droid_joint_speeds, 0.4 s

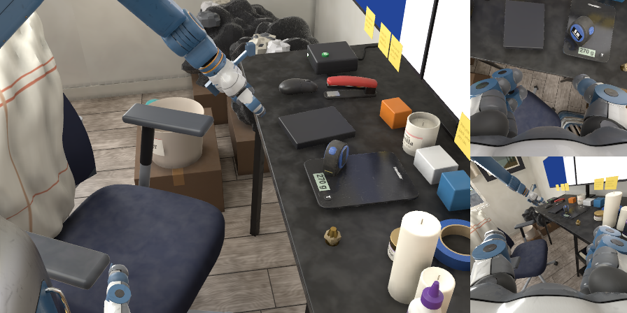R joints 32 40 3 135 85 66 -72, 388 -94 254, 42 90 -7, 84 -42 -35, 115, tips 0 -72 116, 15 70 117, -15 70 117. L joints 21 42 -22 88 66 19 9, 567 491 174, 59 5 -80, 23 -97 11, 66, tips 0 45 116, 15 -44 117, -15 -44 117. Torso joints 252. Camera 443 -481 759, 7 80 -60, 99 -12 -4

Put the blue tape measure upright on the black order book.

[0.00, 0.00, 0.00, 0.01, 0.01, 0.00, -0.01, 0.00, 0.000, 0.000, 0.000, 0.000, 0.000, 0.000, 0.000, 0.000, 0.000, -0.57, 0.19, -0.07, -0.05, 0.15, -0.90, 0.57, 0.41, 0.000, 0.000, 0.000, 0.000, 0.000, 0.000, 0.000, 0.000, 0.000, 0.000]
